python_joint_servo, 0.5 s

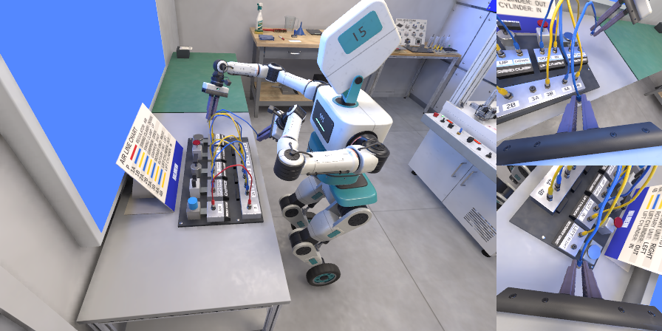R joints 94 51 -82 68 -76 81 -98, 609 -319 131, 24 34 -91, 86 35 36, 13. L joints 92 11 -85 124 -123 76 106, 370 -130 126, 43 -49 -76, -28 -87 40, 11. Torso joints 267. Base. Camera 587 862 816, -13 -75 -65, -99 12 6
right.servo_j([1.642, 0.898, -1.439, 1.181, -1.334, 1.419, -1.711])
right.gripper.move(0.013)
left.servo_j([1.611, 0.189, -1.492, 2.159, -2.143, 1.322, 1.854])
left.gripper.move(0.011)
torso.move(0.267)
base.move(0.000, 0.000, 0.000)

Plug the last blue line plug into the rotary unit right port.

right.servo_j([1.567, 0.842, -1.346, 0.937, -1.014, 1.544, -1.392])
right.gripper.move(0.008)
left.servo_j([1.768, 0.273, -1.559, 2.166, -2.136, 1.504, 1.680])
left.gripper.move(0.000)
torso.move(0.270)
